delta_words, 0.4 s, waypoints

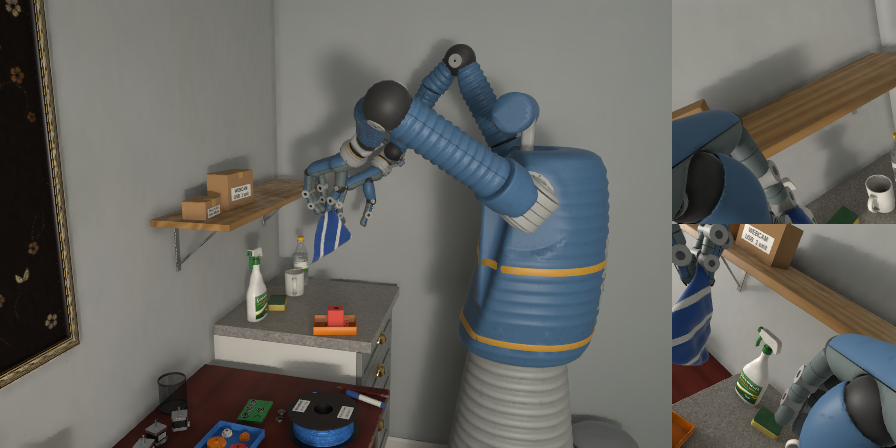R 65 422 2038, -10 98 -15, -99 -11 -12, 57, tips 26 33 198, 37 116 200, 7 116 200, -22 116 193. L -33 321 1797, -8 96 27, 88 19 -43, 0, tips 25 -64 198, 38 -84 201, 7 -80 199, -22 -81 194. Camera 1637, 0 21 98, 100 0 0

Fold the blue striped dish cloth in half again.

R down 14 near 13 tipnear 5 cw 15 tipright 1t500500500i500500500r500500500 L left 1 up 2 near 2 tipaway 0 open 1t504473489i498520493m501504498r500500500
